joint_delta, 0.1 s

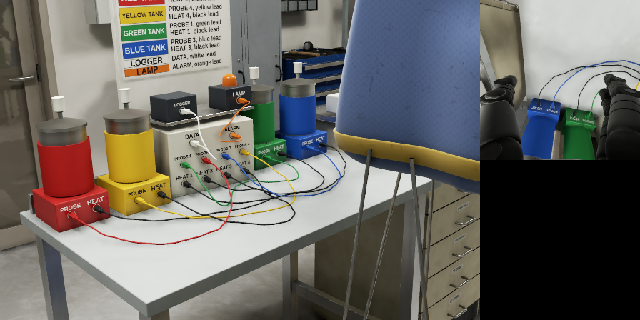R joints 90 93 -107 114 -65 -16 20, 539 -689 173, 21 -9 -97, 4 100 -8, 152, tips 0 -92 177, 15 91 178, -15 90 178. Torso joints 851. Base. Camera -270 896 575, 62 -73 -28, -77 -64 -3

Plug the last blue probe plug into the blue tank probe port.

R493535513540487496504500t500500500i500500500m500500500 T498
